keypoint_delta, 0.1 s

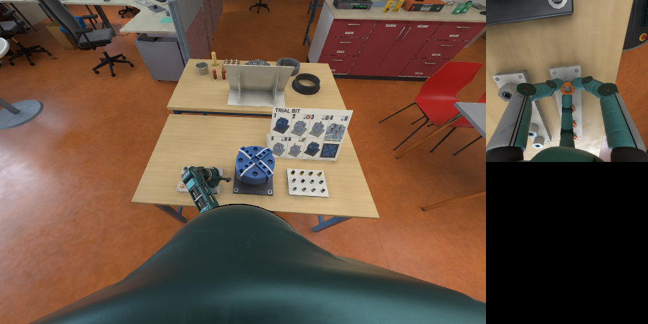R -156 811 346, 0 100 0, -64 0 -77, 20, tips 0 -17 152, 17 10 152, -16 9 152. Camera 846, 0 85 53, 100 0 0

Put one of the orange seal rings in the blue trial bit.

R501488500491499489510499511t500505498i493495497m507496497
